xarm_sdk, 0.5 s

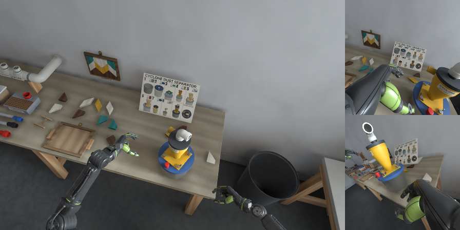R 412 -234 165, -3 85 -53, 100 5 1, 17, tips 15 24 124, 15 70 125, 6 44 74, -10 41 66, -22 40 59. L 602 197 353, 15 -73 -67, -98 -20 0, 84, tips 15 3 124, 24 -96 125, 6 -96 125, -10 -41 66, -21 -39 59. Base. Camera 81 88 1314, 60 -7 -80, -1 -100 7
right.set_servo_cartesian([411.9, -234.4, 165.0, 179.3, -57.8, 93.2])
right.set_gripper_position(155)
right.move_thumb(15.0, 24.2, 124.3)
right.move_index(15.4, 69.6, 125.4)
right.move_middle(6.4, 43.8, 74.0)
right.move_ring(-9.9, 40.7, 65.6)
right.move_little(-21.5, 39.5, 59.2)
left.set_servo_cartesian([601.9, 197.5, 352.6, -179.8, -48.0, -78.8])
left.set_gripper_position(746)
left.move_thumb(15.2, 3.2, 124.1)
left.move_index(24.0, -95.9, 125.2)
left.move_middle(6.3, -96.3, 124.8)
left.move_ring(-9.7, -40.5, 65.6)
left.move_little(-21.4, -39.4, 59.4)
base.move(0.0, 0.0, 0.0)

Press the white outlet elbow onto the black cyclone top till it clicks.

finish()
